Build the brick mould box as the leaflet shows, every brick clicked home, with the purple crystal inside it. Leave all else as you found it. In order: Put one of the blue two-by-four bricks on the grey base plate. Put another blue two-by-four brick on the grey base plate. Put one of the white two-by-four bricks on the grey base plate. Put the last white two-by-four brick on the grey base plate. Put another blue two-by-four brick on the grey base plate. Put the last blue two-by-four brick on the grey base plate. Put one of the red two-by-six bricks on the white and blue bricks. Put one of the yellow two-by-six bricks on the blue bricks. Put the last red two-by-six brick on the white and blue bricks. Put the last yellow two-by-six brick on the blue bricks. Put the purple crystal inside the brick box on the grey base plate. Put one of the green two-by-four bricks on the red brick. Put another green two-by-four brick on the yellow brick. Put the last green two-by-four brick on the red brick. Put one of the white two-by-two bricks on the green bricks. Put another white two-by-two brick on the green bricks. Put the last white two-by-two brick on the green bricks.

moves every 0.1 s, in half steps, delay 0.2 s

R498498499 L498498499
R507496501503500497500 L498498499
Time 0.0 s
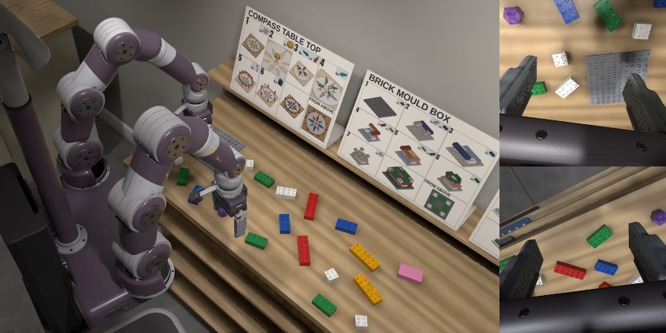C548 R490807474500600500447500584094e459696443 L466810553500600500447500585094e424703527

R523490503503500493500
R541484507507500488500
R560480512511500483500
R576474515512500479500
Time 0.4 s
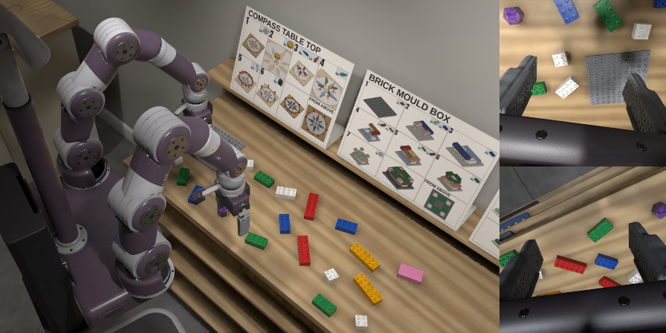C548 R494806474503600502447500585094e459696443 L466810553500600500447500585094e424703527

R583472515514500476500
R587468516516500474500
R590466516514500473500
R588464515514500473500
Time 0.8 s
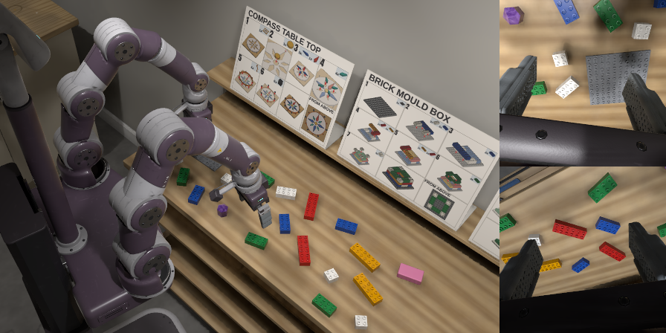C548 R510801478518598512446499584094e460696442 L466810553500600500447500585094e424703527

R587466514517500473500
R588466515517500473500
R590464516514500473500
R590462516514502473500
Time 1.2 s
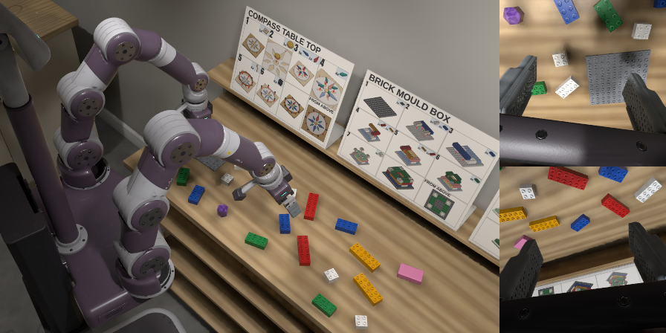C548 R532793482537590524446499584094e465697441 L466809553500600500447500585094e424703527

R591464515517502473500
R582468513516500474500
R568472511512500479500
R551476510509500482500
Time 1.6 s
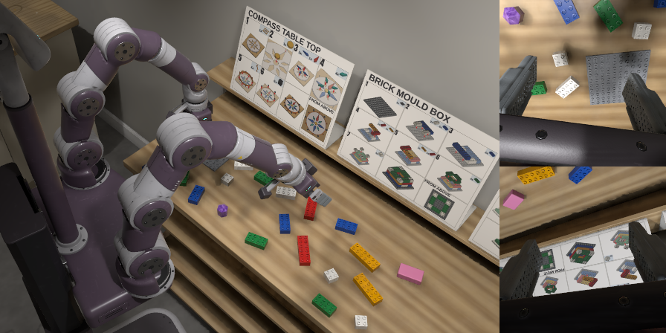C548 R549787486551580533447500585094e469699442 L466810553500600500447500585094e424703527

R538482510507500485500
R522488508505500491500
R507492503
hold
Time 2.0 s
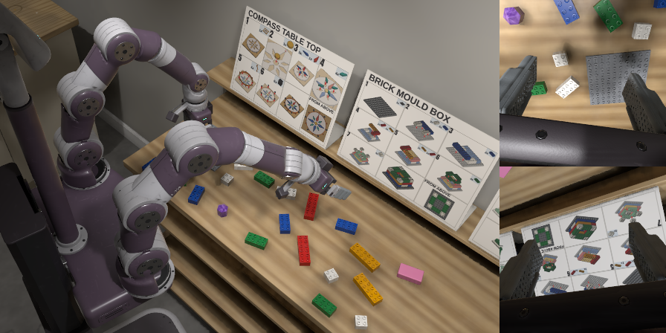C548 R560783488559571537446501584094e472704442 L466809553500600500447500585094e424703527

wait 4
R496498499
hold
hold
R496500499
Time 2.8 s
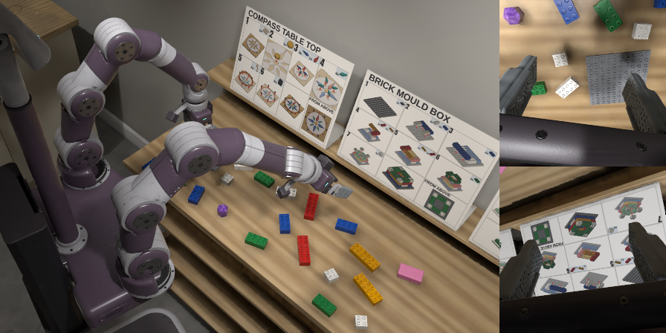C548 R560783489560571538446500584094e472704442 L466810553500600500447500585094e424703527

R488508496498502506500
R478516490494504511500
R469528485492504517500
R458540482490504522500
R451548478487506528500
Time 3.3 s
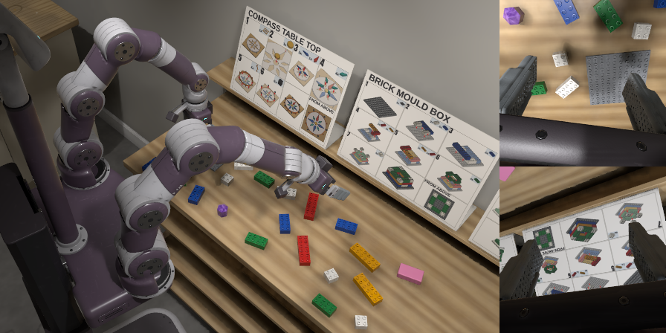C548 R558785488558574535448500585094e473702442 L466809553500600500447500585094e424703527

R445550473486508530500
R441550471483508530500
R440550469483508530500
R439552471485508531500
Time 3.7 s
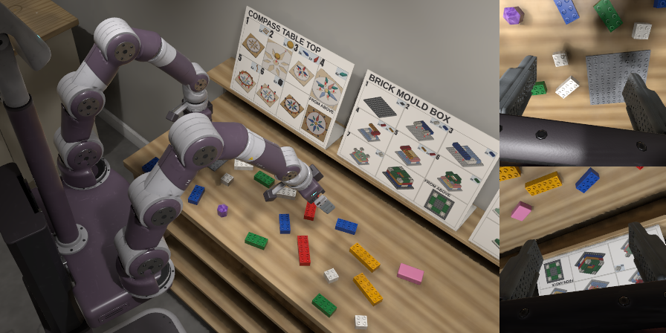C548 R548794483544586526451498587094e475700444 L466810553500600500447500585094e424703527

R437552473485506531500
R439552474485506531500
R442550473486508530500
R448542478486506527500
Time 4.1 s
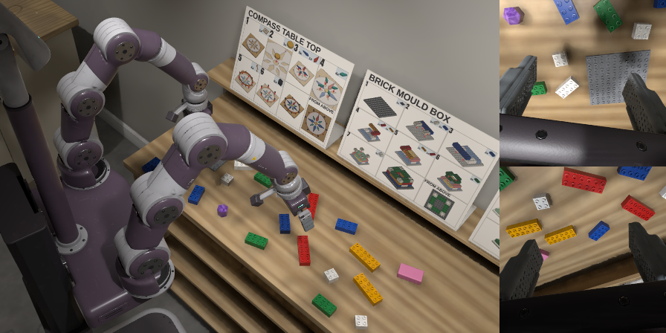C548 R535806477525596513457499590094e477702446 L466809553500600500447500585094e424703527

R457532483490504522500
R467524486492504517500
R475516490494504513500
R487508494
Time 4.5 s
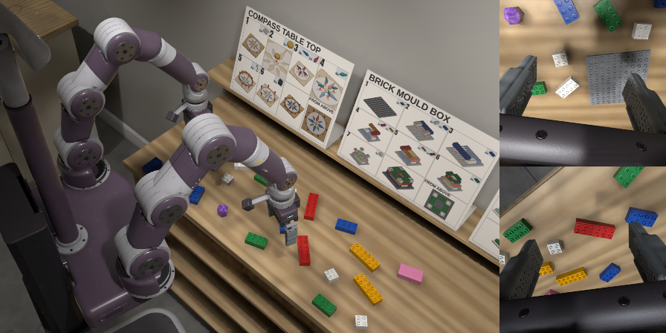C548 R525815472506600503461500592094e481705448 L466810553500600500447500585094e424703527

R494502498
hold
hold
B500500501
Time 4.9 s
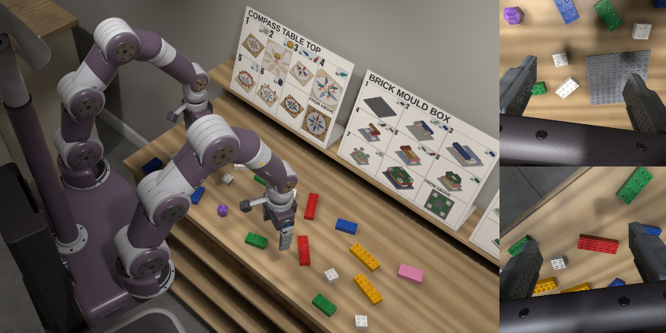C548 R522817471500600500463500593094e482707449 L466809553500600500447500585094e424703527

B504504511
B510510527
R499498504 B516515544
B520519555
B521521558
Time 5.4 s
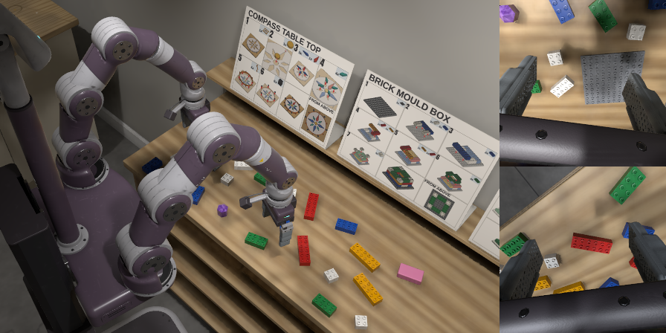C548 R522817476500600501459499591094e483707455 L463809556500600500443499582094e422703530

B519519553
B514514541
B508508523
hold
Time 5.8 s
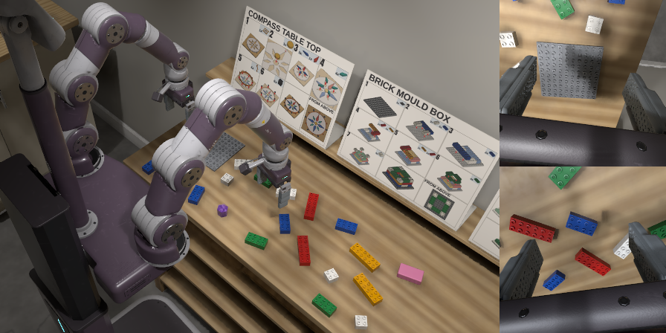C548 R520818509500600500445500584094e485707479 L449810578500600499431500572094e413703544

hold
hold
hold
hold
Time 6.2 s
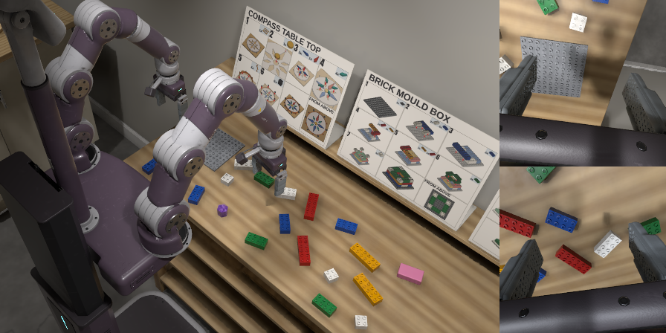C548 R518817515500600500442500581094e485706485 L444809581500600500428500569094e409703547

hold
hold
hold
hold
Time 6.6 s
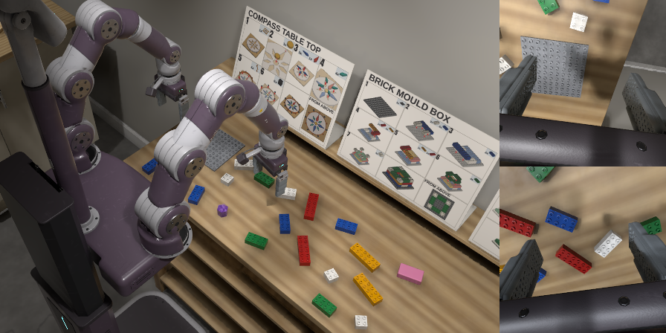C548 R518817516500600500442500581094e485707485 L444810582500600500428500569094e410703547

L498500497500500500462
L489510496
L480522490
L468536481
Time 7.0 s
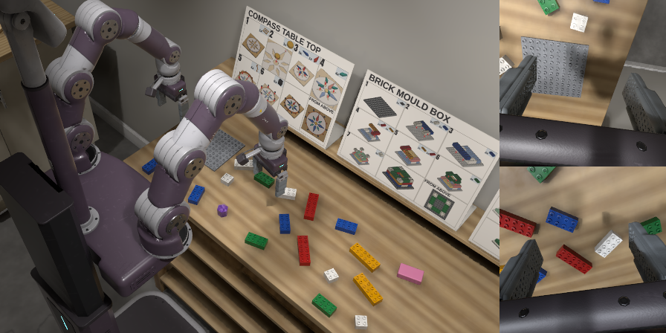C548 R518817515500600500442500581094e485707485 L444810581500600500428500569086e410703547

L460546478
L451556475
L447564473500502500500
L447568470
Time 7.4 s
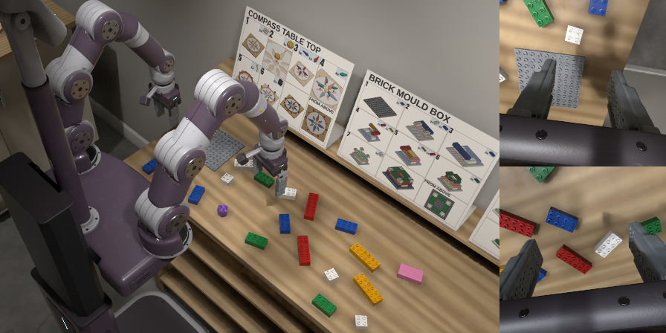C548 R518817515500600500442500581094e485707485 L439817578500600500428500569056e410704548

L450568470
L459574476
L470578480
L480572487500502500500
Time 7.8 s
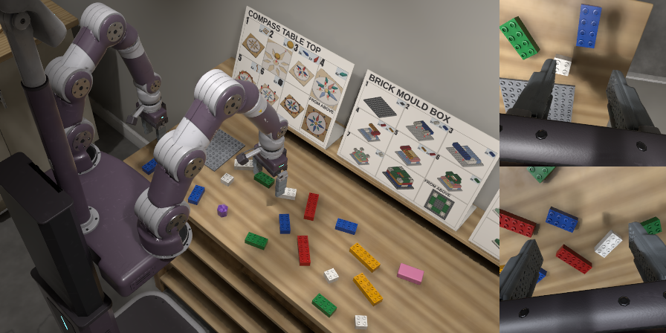C548 R518817515500600500442500581094e485707485 L428832573500600499429500570056e411710553

Re501500502 L488560491e518552524
L492544496
Re501498502 L495530496e502532503
L497516500
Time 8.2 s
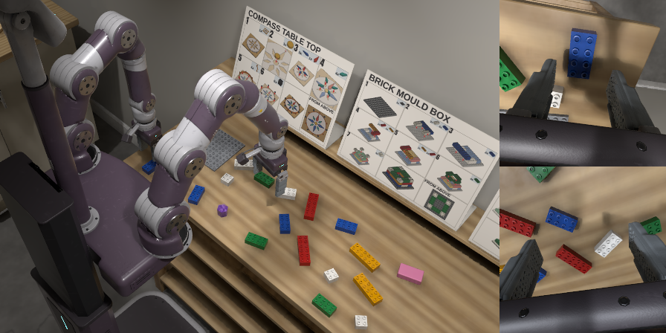C548 R518817515500600500442500581094e485707485 L424848570500600499429500571056e416721561

L499504498
hold
hold
hold
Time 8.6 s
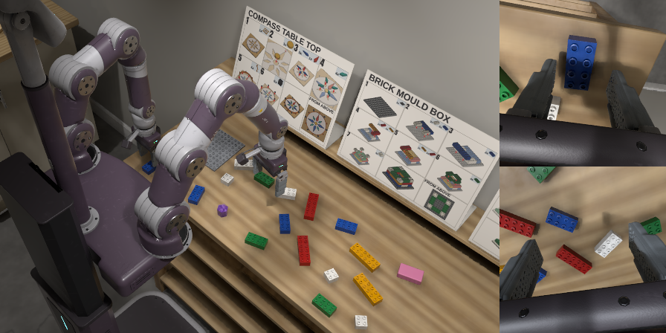C548 R518817515500600500442500581094e485706485 L423852570500600499429500571056e416726562

hold
hold
L499496498
hold
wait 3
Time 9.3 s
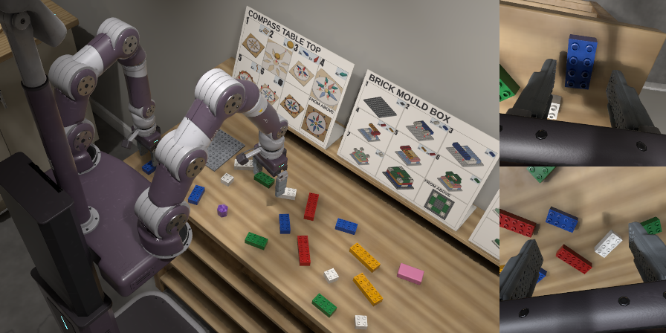C548 R518817515500600500442500581094e485706485 L423852569500600499429500571056e416725561

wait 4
L499506498
L500512500500498500500
Re500498500 L502520499502496499500e506522501
Re503500500 L503526498503496500500e504528495
Re503500500 L502528499503496500500e500530493
Re501500502 L500524500501496502500e498528494
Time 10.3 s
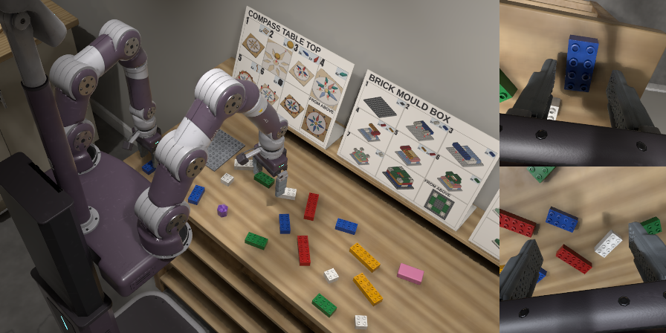C548 R518817515500600500442500581094e485706485 L423855570500600500428500570056e417728562

L500518500501496502500
L499514498
L498506497502498499500
L499500498
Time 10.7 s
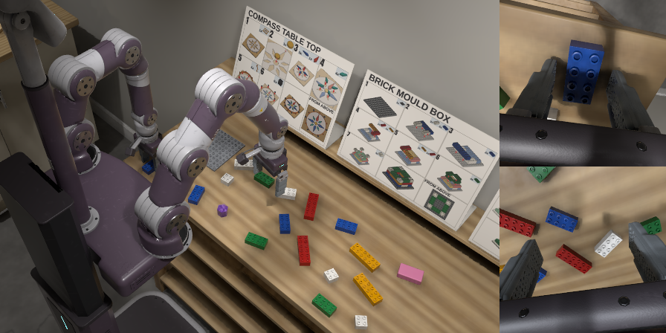C548 R518817515500600500442500581094e485706485 L424860570499600500426500568056e417734561

hold
hold
L499498498500500500460
L499498498500500500460
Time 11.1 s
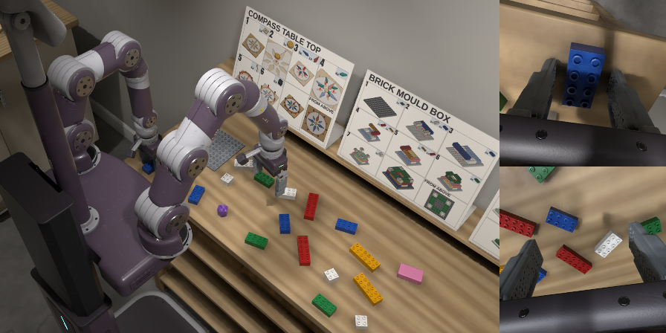C548 R518817515500600500442500581094e485706485 L424861570500600500426500567056e417735561

L499498498500500500460
L499498498500500500490
L499498498500500500490
L497498500500500500490
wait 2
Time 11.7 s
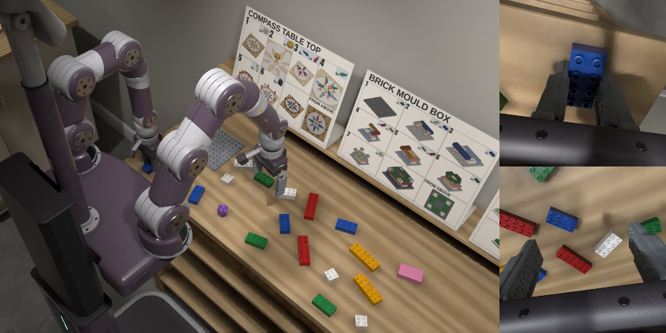C548 R518817515500600500442500581094e485706485 L424861569500600500426500567031e417735561

hold
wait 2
L500490500
Re498500501 L500478500e502480499
L500466497500502500500
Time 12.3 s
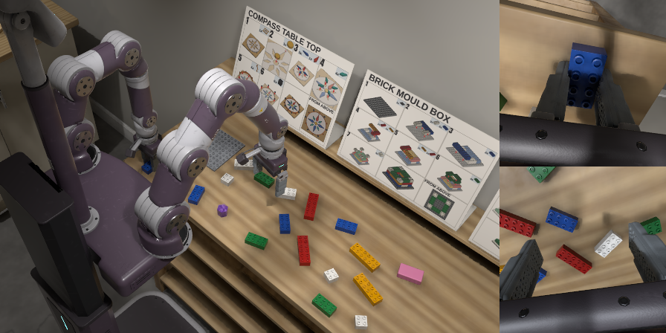C548 R518817515500600500442500581094e485706485 L424861570500600500426500567031e416735561

Re500502500 L503458498500508500500e502460496
L511456504500520500500
L523460513500530500500
Re500500500 L534474522500536500500e514482502
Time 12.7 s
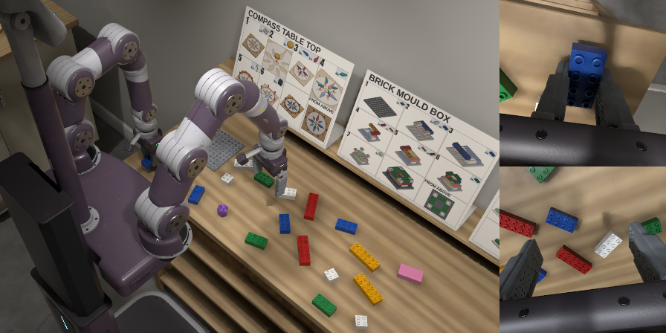C548 R518817515500600500442500581094e485706485 L424853570500600501429500570031e416729560

L542486528500538500500
L544494532500538500500
L546496530500536500500
L546496530502536499500
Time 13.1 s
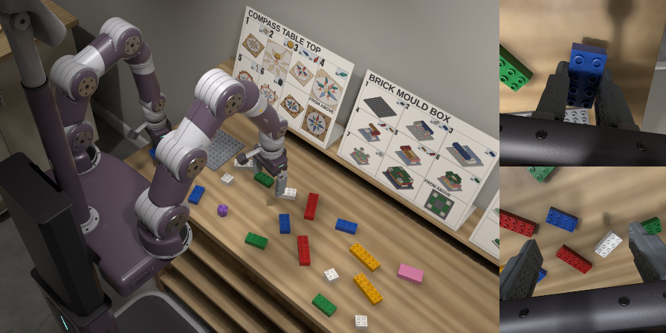C548 R518817515500600500442500581094e485706485 L432849575500600500450499587031e418724560

L544496532502536499500
L544498532502538499500
L544498532500538500500
L544498532500536500500
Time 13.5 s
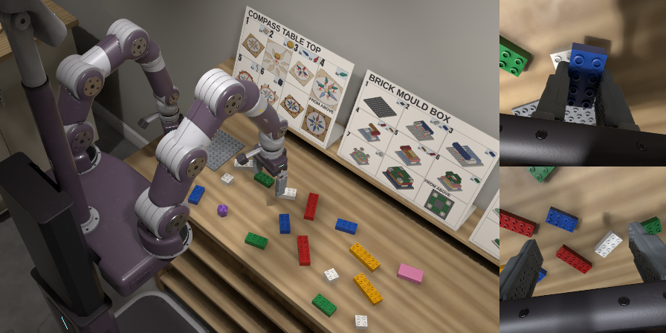C548 R518817515500600500442500581094e485706485 L442848582500600501475499597031e422726561

L545498533502536499500
L547498532502536499500
L546498530502538499500
L544498532500538497500
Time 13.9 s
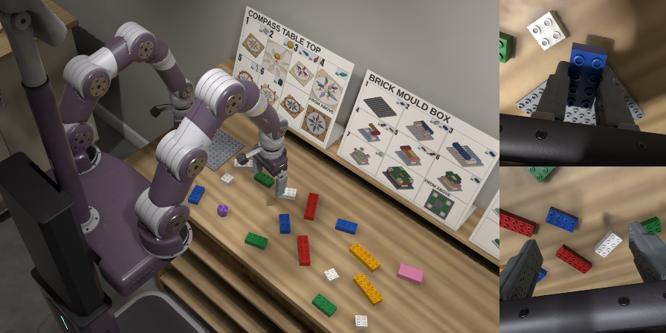C548 R518817515500600500442500581094e485706485 L452848590499600501503500600031e426730564

L543500533500536497500
L543500533502536499500
L544498532502536499500
L547496532502536499500
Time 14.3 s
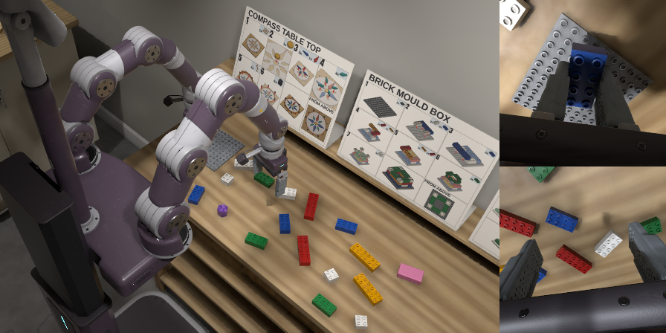C548 R518817515500600500442500581094e485706485 L463849598500600500534500594031e431737567

L546498530500536500500
L545502529500536500500
L542508528502534499500
L529518521502520499500
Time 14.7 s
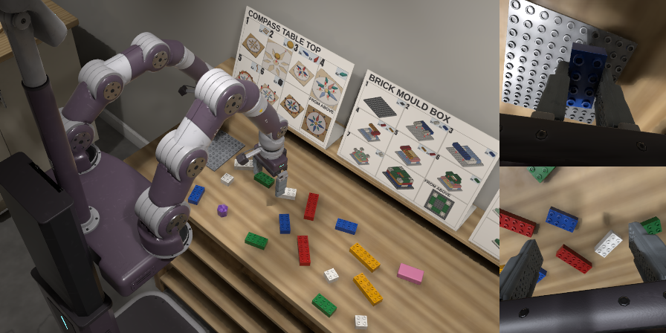C548 R518817515500600500442500581094e485706485 L472848604500600500555500583031e434742569

L513526510
L502524503
L497518500502500499500
L497510500
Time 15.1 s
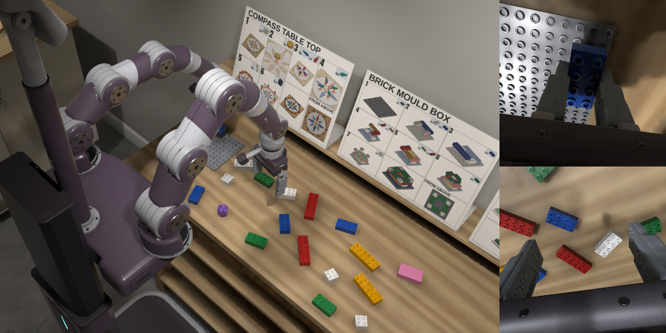C548 R518817515500600500442500581094e485706485 L477853608500600500565500576031e438751571

hold
L499498498
hold
hold
L498500497
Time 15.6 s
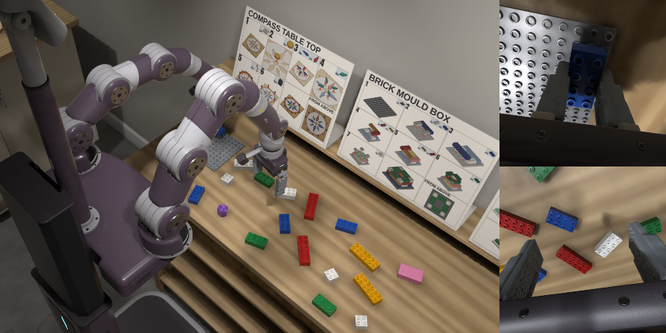C548 R518817515500600500442500581094e485706485 L477855608500600501565499576031e438753571

L496504495
L495506496
L495506496
L496506498
L498506497
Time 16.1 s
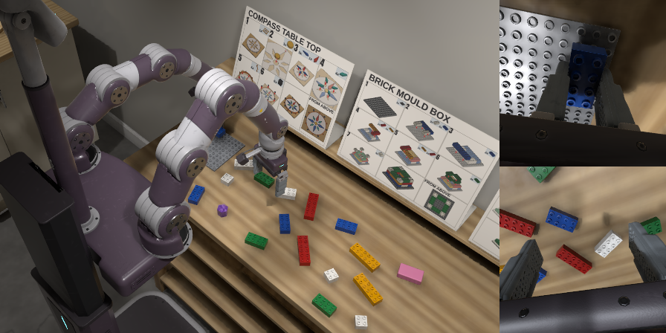C548 R518817515500600500442500581094e485706485 L476856608500600501565499576031e438753571

L499504498
L499502498
hold
hold
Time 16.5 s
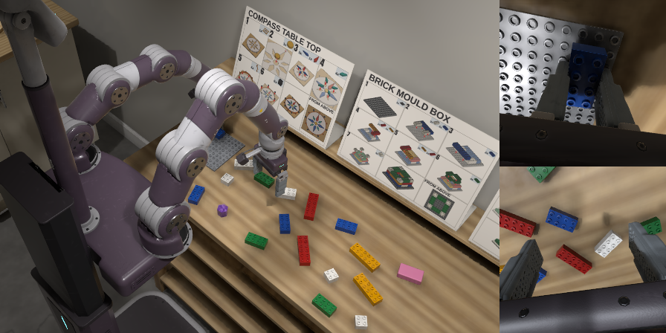C548 R518817515500600500442500581094e485706485 L476858607500600501565499576031e438754571

hold
L499500498
hold
L497502500
L497502500
L499502498
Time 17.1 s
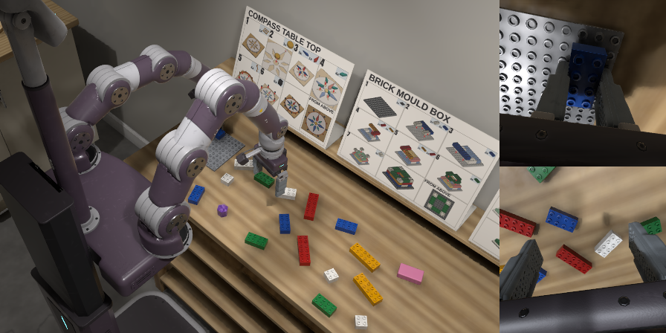C548 R518817515500600500442500581094e485706485 L476858607500600501565499576031e438754571

L499502498
hold
L499502498
L499504498
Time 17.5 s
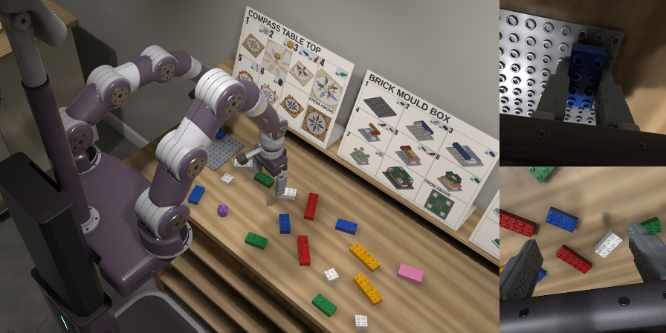C548 R518817515500600500442500581094e485706485 L476859607500600501565499576031e438755571

hold
hold
L497508500
L497512500
L497516500
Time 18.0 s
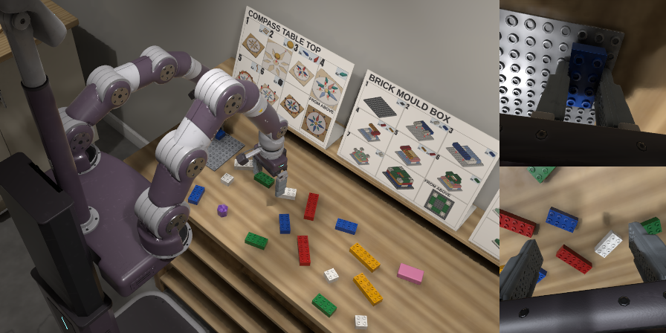C548 R518817515500600500442500581094e485706485 L476859607500600501565499576031e438755572

L497518500
L497520500
hold
hold
